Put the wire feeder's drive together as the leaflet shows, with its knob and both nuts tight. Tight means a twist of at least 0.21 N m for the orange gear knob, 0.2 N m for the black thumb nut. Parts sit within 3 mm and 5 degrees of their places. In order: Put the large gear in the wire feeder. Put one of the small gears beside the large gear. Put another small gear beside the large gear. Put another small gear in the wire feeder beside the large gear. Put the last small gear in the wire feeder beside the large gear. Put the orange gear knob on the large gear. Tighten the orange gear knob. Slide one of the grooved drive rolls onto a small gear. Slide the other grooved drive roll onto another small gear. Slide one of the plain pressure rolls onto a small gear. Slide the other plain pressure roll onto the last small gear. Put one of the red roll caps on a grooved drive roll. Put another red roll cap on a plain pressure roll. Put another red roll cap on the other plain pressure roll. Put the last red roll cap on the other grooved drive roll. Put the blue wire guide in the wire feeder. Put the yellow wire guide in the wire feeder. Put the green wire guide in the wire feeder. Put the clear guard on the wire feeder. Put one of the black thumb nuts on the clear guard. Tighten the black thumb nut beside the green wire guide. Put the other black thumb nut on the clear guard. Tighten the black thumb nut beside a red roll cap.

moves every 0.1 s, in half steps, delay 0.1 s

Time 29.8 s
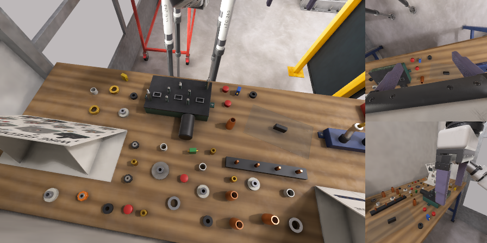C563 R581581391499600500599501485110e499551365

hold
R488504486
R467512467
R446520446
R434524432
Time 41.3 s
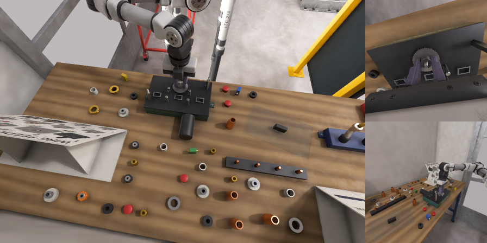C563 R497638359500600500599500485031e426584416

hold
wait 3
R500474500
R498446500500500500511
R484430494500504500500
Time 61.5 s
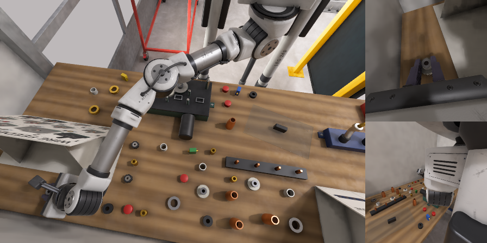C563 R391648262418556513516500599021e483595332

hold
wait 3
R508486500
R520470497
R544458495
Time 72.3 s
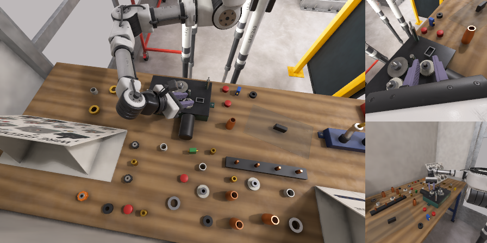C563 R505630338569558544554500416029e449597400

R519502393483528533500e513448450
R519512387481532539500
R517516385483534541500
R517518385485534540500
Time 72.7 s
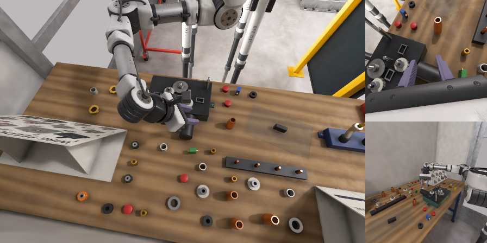C563 R509631318560576526538501408042e451588391

R515518386487534542500
R515516388489534544500
R513514390491534544500
R513514392495534542500
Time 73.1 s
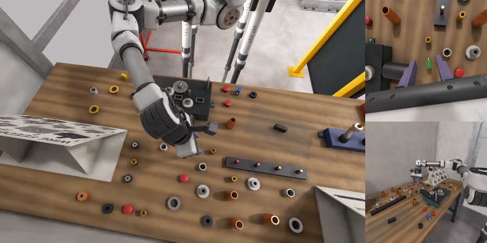C563 R512634294537593507515501401042e459577375

R511514398497532542500
R511512406499528538500
R510510422501522528500
R508508442501514518500
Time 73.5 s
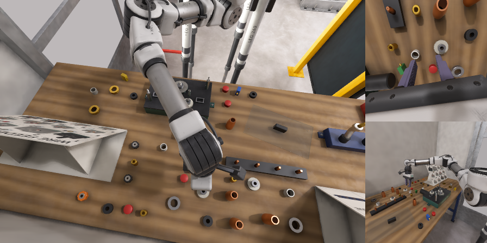C563 R514637272508600500492501400042e475569356

R503506468
hold
hold
R500500500
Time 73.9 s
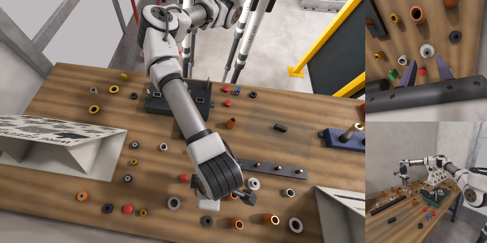C563 R515638264500600500485500401042e483570348

R500504500
R500522496
R500540494
R502548494e504516492
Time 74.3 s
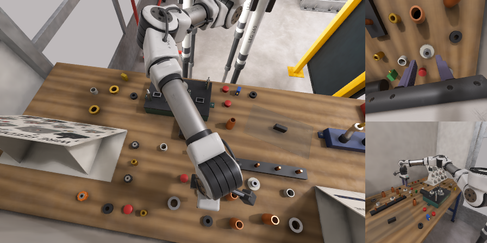C563 R515640264500600500486500401042e482571348

R500544496
R500536500
R500526500
R500514500
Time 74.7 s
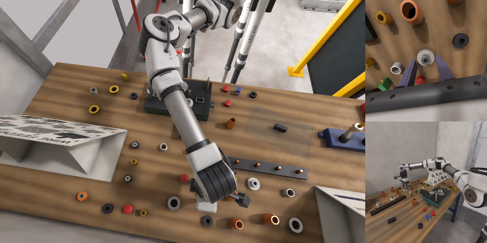C563 R515649263500600500486500401042e483575347

hold
hold
R500500500500500500469
hold
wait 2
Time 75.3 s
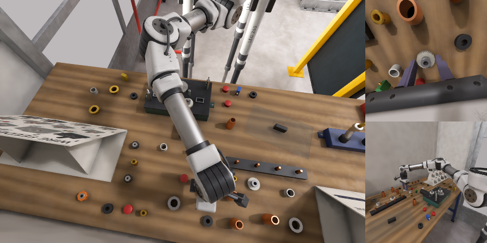C563 R515651263500600500486500401042e483576346

hold
hold
hold
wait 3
R500474502
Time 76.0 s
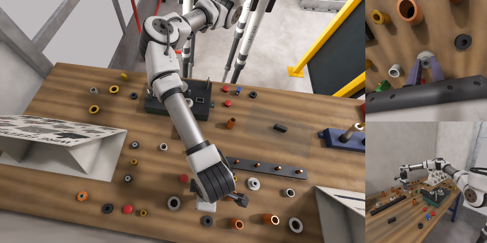C563 R515651263500600500486500401021e483576346

R496446508500502500500
R487434530500510502500
R478440555500520500500
R470456575500524500500e444472566
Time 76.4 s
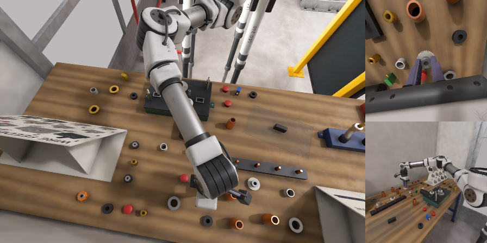C563 R513640267499600500481500402021e479567353

R466472587502526500500e432498574
R463482593502528500500e432506578
R463486593502528500500e442498582
R463486593502528500500e446504584
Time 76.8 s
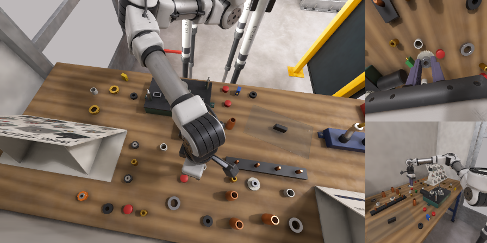C563 R506634286500600499461499408021e465566370

R463486593502528500500e450506587
R463486593502528498500e461494589
R463486593502526498500e463502593
R463486593500526500500e465516593
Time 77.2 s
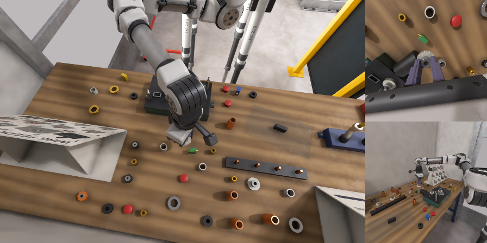C563 R498631306500600500443500418021e456567390

R463488593502528500500e473508597
R463488593502528500500
R465486593502528500500
R467488589502524500500
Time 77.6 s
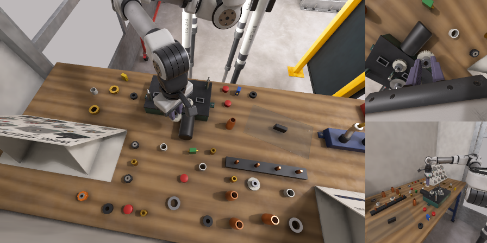C563 R491628326500600499428499431021e452566412

R468492579500520500500
R476504561500514500500
R483512541
R491510518
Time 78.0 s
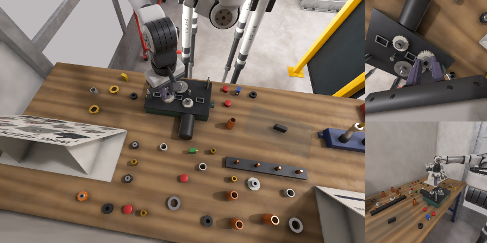C563 R485627341500600499420499440021e453566426

hold
R500500500
hold
R500500500
R498504500
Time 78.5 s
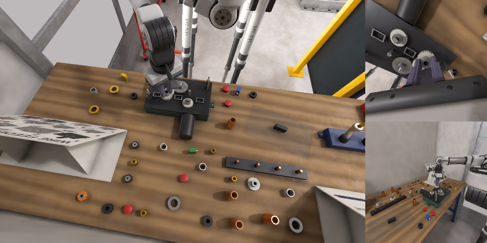C563 R484628343500600500420499441021e453567428

R498508502
R498510502
R498510500
R500510498
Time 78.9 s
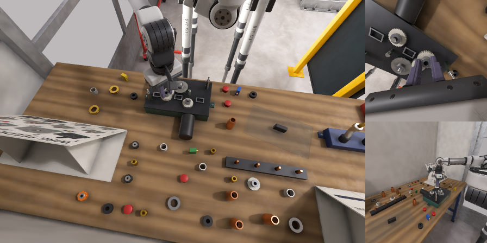C563 R484630343500600500420500441021e453568429

R500510500
R500510500
R500510500
R500510500
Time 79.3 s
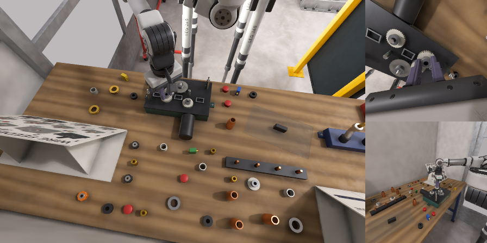C563 R484632343500600500420499440021e452569428

R500510500
R500510500
R500510500
R500510500
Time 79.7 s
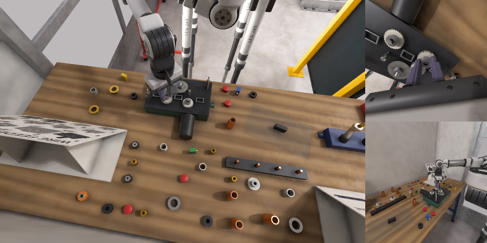C563 R484635343500600500420499440021e452570428

R500510500
R500510500
R500510500
R500510500
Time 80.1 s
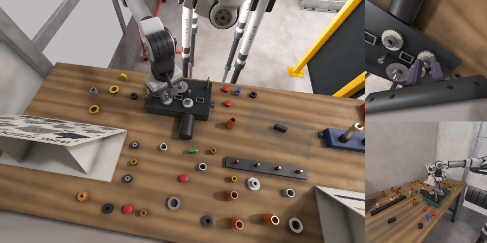C563 R484637343500600500420500440021e452571428

R500508500
hold
R500504500
hold
hold
R500500500
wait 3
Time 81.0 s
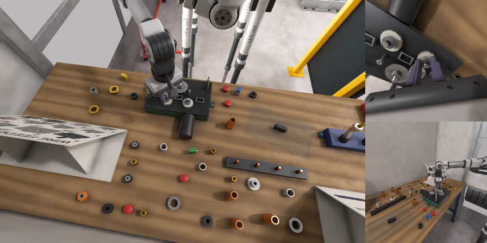C563 R484638343500600500420499440021e452571428

R500500500500500500510
R500500500500500500508
hold
hold
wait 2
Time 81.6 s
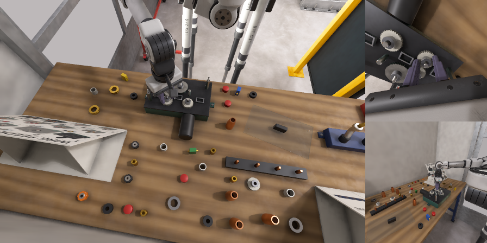C563 R484638343500600500420499440029e452571428

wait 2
R506476494
R518454483500502500513
R541460461500510500500
R564482436500518498500
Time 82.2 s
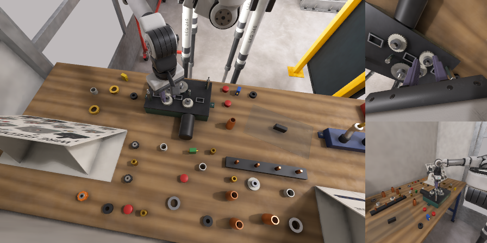C563 R486632340499600500419499442029e452569426

R576498424500524498500e503498386
R578504424500526500500e505518382
R578508424500526500500e515512384
R578510424500524500500
